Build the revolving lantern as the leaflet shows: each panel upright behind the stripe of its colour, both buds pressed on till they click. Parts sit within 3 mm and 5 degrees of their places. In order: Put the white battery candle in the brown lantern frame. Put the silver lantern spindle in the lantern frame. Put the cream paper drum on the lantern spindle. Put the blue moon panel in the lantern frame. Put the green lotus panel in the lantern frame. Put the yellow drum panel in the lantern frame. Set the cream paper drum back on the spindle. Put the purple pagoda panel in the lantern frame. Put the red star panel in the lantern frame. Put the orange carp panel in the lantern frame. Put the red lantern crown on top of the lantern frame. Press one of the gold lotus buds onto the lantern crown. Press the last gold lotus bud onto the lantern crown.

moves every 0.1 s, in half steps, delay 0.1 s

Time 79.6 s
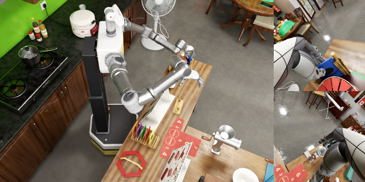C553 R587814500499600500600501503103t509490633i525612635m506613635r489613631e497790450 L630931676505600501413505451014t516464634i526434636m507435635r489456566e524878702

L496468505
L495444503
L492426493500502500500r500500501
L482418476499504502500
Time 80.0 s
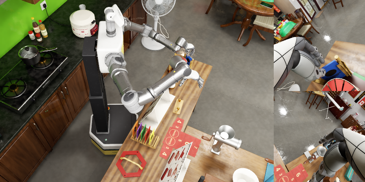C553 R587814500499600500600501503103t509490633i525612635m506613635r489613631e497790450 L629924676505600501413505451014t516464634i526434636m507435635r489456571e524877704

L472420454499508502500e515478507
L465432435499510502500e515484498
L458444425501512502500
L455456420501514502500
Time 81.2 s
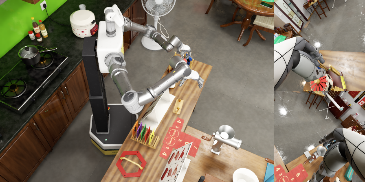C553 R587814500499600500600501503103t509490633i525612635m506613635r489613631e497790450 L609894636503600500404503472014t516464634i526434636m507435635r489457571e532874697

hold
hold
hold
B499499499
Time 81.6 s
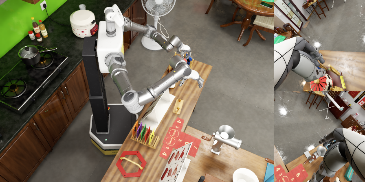C553 R587814500499600499600501503103t509490633i525612635m507613635r489613631e497790450 L609893636503600500404503472014t516464634i526434636m507435635r489457571e533873697

B496493492
B491483479
B484472465
B478462453
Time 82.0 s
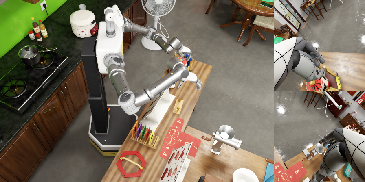C553 R582813492499600499600501499103t509490633i525612635m507613635r489613631e491790445 L609894627502600499403502476014t516464634i526434636m507435635r489457571e534873691

B473454442
L492494490 B469448434
B466444430
B465443428
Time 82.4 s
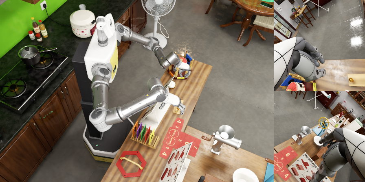C553 R549814448499600500598501481103t509490633i525612635m506613635r489613631e455790422 L598893577502600499400502493014t516464634i526434636m507435635r489457571e537873658

B466445430
B468448434
B472454442
B477462452
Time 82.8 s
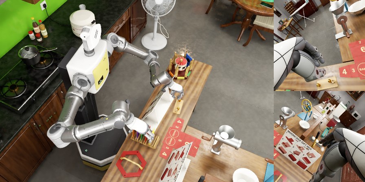C553 R503814409499600500593501463103t509490633i525612635m506613635r489613631e406790401 L577893525502600499401503512014t516464634i526434636m507435635r489457571e533873616

B484472465
B491483479
hold
hold
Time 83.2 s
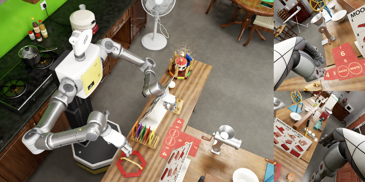C553 R480814394500600500589500455103t509490633i525612635m506613635r489613631e379791394 L564893503503600499402503521014t516464634i526434636m507435635r489457571e527873595

hold
hold
hold
hold
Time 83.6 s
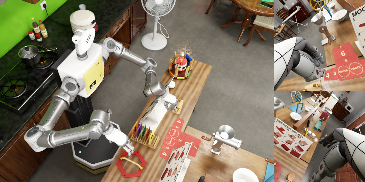C553 R483813395499600500589501455103t509490633i525612635m507613635r489613631e378790394 L566894505502600498402502521014t516464634i526434636m507435635r489457571e527873594

hold
hold
hold
hold
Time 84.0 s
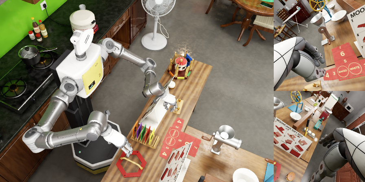C553 R481814394499600500589501455103t509490633i525612635m507613635r489613631e378790394 L565893504502600499402503521014t516464634i526434636m507435635r489457571e527873594

L469496490500504500500
L436492476500508500500
L412492467500512502500
L405496466500514502500
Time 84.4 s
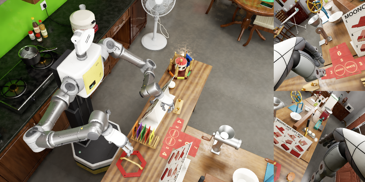C553 R482814395499600500589501455103t509490633i525612635m506613635r489613631e378790394 L557893501502600498403502525014t516464634i526434636m507435635r489457571e526875592

L401502467502514502500e486516462
L402514469502514502500e482518463
L410534467500514502500e475524466
L418554468501512504500e468532474
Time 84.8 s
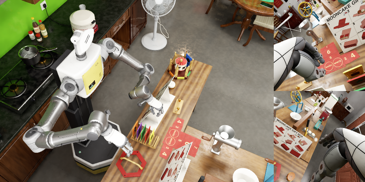C553 R482814395499600500589501455103t509490633i525612635m507613635r489613631e378790394 L537895493501600499406502534014t516464634i526434636m507435635r489457571e523879584

L428572470501510504500e465534481
L438582474500508502500e465536489
L447588480500508500500e465534499
L456588486498508502500e466530505
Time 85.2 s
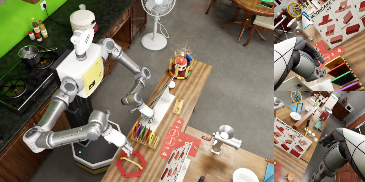C553 R481814395499600500589501455103t509490633i525612635m506613635r489613631e378790394 L523910487500600500409500541014t516464634i526434636m507435635r489457571e516886580

L473578495e473524510
L484568501e480520510
L495538503
hold
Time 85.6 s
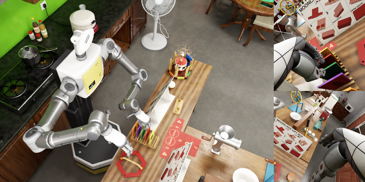C553 R482814395499600500589501455103t509490633i525612635m507613635r489613631e378791394 L518926485499600500410499543014t516464634i526434636m507435635r489457571e510891582

hold
L498498502
L499502504
L501518504500500498500
L504536501
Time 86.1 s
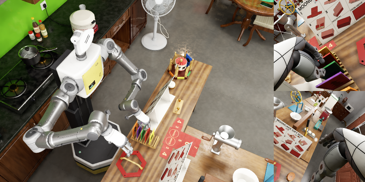C553 R482814395499600500589501455103t509490633i525612635m507613635r489613631e378791394 L518927485499600500410499543014t516464634i526434636m507435635r489457571e509892583

L502540502
L500532502
L498516502
hold
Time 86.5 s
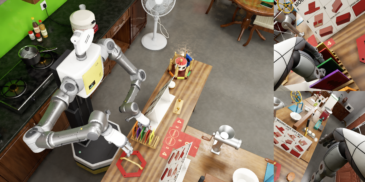C553 R482814395499600500589501455103t509490633i525612635m507613635r489613631e378791394 L518935485500600500410500543013t516464634i526434636m507435635r489457571e507894584

L499500504500502500500
Lm500498501
hold
L500498502i500503500m500501501
Lt500497501i500506500m500505500
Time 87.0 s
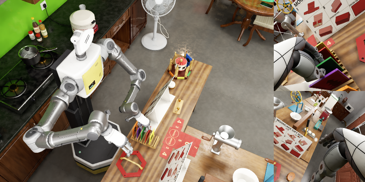C553 R482814395499600500589501455103t509490633i525612635m507613635r489613631e378791394 L518935485500600500410500544013t516464634i526434636m507435635r489457571e507894584

Li500506500m500506500
Lt501496500i500507499m500506499
Lt501494500i500506500m500506500
Lt501496500
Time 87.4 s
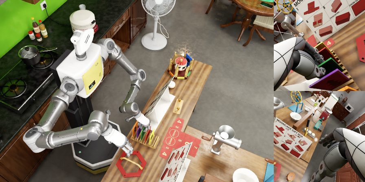C553 R482814395499600500589501455103t509490633i525612635m507613635r489613631e378791394 L518935485500600500410500544004t517461635i526441636m507441636r489457571e507894584

Lt501493497i498503498m499502498r500500499
Lt501486495i498505497m499505496r500500497
L498496502t502481492i498507496m499507495
L498474502t502483494r500500497
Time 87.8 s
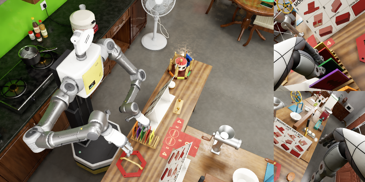C553 R482814395499600500589501455103t509490633i525612635m506613635r489613631e378791394 L518935485500600500410500544001t517460634i526443636m507443635r489456570e507894584

L498448502t501483494i498509496m499508496r500500497e516484489
L498420502t501484494r500500497e525478483
L496402503t501484494i497509497r500500497e525476474
L496392503t501483494r500499497e526474468
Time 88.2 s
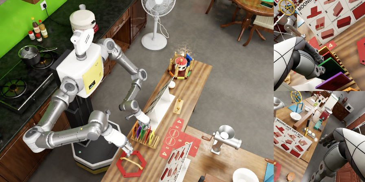C553 R482814395499600500589501455103t509490633i525612635m506613635r489613631e378790394 L518925485500600499410500544000t517459634i526443635m506443635r489456566e510891583

L498386502t501484494r500499497e526468460
L500382500t501484494r500499497e528464456
L504384501t501484494m500507497r500499498e529460453
L513386505502502500500t501484494e536454458
